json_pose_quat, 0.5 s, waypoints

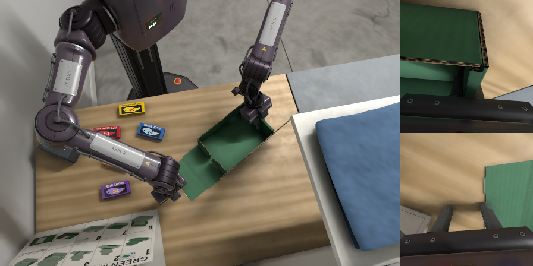R 513 -351 13, -1 -2 -100, 9 100 -2, 54. L 571 66 21, 48 -4 -88, 7 100 0, 10. Base. Camera 680 -381 1054, -23 24 -94, 71 71 1
{"right": {"position": [0.513, -0.351, 0.013], "rotation": [0.002, -0.045, -0.999, 0.011], "gripper": 0.054}, "left": {"position": [0.571, 0.066, 0.021], "rotation": [0.249, 0.036, 0.968, -0.009], "gripper": 0.010}, "base": [0.000, 0.000, 0.000]}

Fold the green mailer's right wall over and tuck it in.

{"right": {"position": [0.515, -0.343, 0.021], "rotation": [-0.002, -0.042, -0.998, -0.045]}, "left": {"position": [0.572, 0.066, 0.012], "rotation": [0.260, 0.034, 0.965, -0.007], "gripper": 0.009}}
